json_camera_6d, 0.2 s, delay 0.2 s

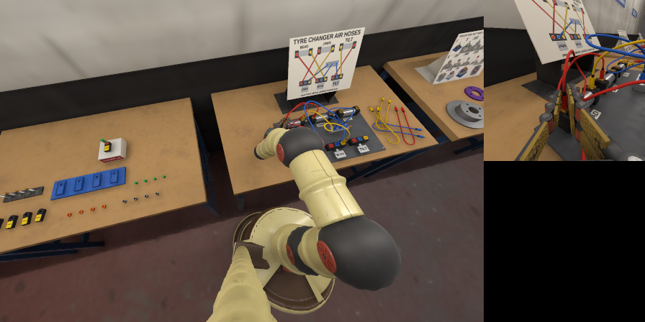R 256 -235 953, 55 -68 49, 83 51 -24, 12. Base. Camera 859, 0 -42 -91
{"arm": {"position": [0.256, -0.235, 0.953], "rotation": [0.084, -0.534, -0.841, 0.828, 0.507, -0.239], "gripper": 0.012}, "base": [0.000, 0.000, 0.000]}

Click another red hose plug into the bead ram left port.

{"arm": {"position": [0.255, -0.235, 0.954], "rotation": [0.087, -0.536, -0.840, 0.829, 0.506, -0.237], "gripper": 0.027}, "base": [0.000, 0.000, 0.000]}
